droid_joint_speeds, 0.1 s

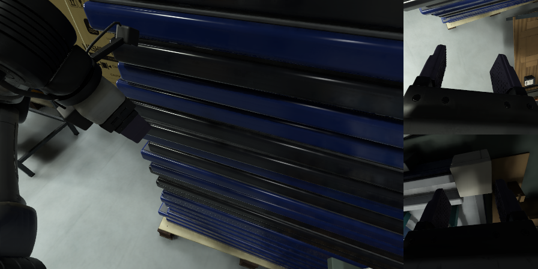R joints 90 51 -95 61 92 -85 -13, 624 -483 132, 0 0 -100, 39 -92 0, 67. L joints 100 74 -49 140 -70 111 -112, 305 320 387, 39 0 -92, 0 -100 0, 67. Torso joints 305. Base. Head 44 48. Camera 217 54 624, 48 46 -74, 69 -72 0

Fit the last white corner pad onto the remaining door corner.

[0.29, 0.23, 0.12, 0.46, -0.02, -0.38, 0.24, 0.29, 0.00, -0.01, 0.00, 0.00, 0.00, 0.00, 0.01, 0.29, 0.000, 0.000, 0.000, 0.00, 0.00, 0.00]
